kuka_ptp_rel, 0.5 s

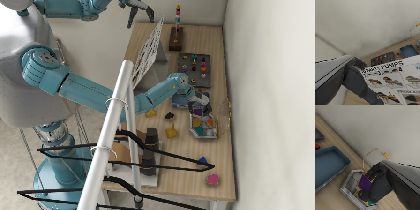R joints 59 33 -57 63 27 -64 60, 640 -338 72, 0 0 -100, 88 -48 0, 39, tips 15 20 124, 22 74 125, 5 74 125. L joints 73 9 -43 100 29 -115 50, 532 60 345, 0 0 -100, -100 0 0, 96, tips 15 12 123, 21 -106 124, 4 -106 125. Torso joints 349. Base. Camera 81 -1089 1064, 30 63 -72, 91 -42 0

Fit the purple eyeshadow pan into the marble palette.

R: PTP_REL {A1 0.49, A2 -4.12, A3 -0.80, A4 -7.15, A5 -0.28, A6 4.47, A7 -2.53}
R: GRIP(24.0)
L: PTP_REL {A1 0.23, A2 -0.05, A3 0.10, A4 -0.07, A5 0.09, A6 -0.14, A7 -0.05}
SET_torso({t1 -1.5})
